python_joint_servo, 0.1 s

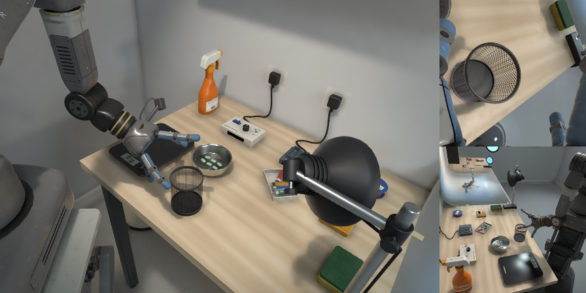R joints 21 50 128 -95 54 -92, 234 -277 896, -20 -79 -59, -97 25 -1, 126, tips 0 -71 123, 92 0 112, 0 73 123, -95 0 109. Torso joints 280. Camera -284 -302 1357, 78 -11 -62, -9 -99 7
arm.servo_j([0.363, 0.876, 2.231, -1.666, 0.938, -1.602])
arm.gripper.move(0.126)
arm.move_thumb(0.000, -0.071, 0.123)
arm.move_index(0.092, 0.000, 0.112)
arm.move_middle(0.000, 0.073, 0.123)
arm.move_ring(-0.095, 0.000, 0.109)
torso.move(0.280)

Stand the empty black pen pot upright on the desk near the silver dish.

arm.servo_j([0.331, 0.753, 2.276, -1.572, 0.939, -1.703])
arm.move_thumb(0.000, -0.073, 0.123)
arm.move_index(0.096, 0.000, 0.108)
arm.move_middle(0.000, 0.072, 0.123)
arm.move_ring(-0.096, 0.000, 0.109)
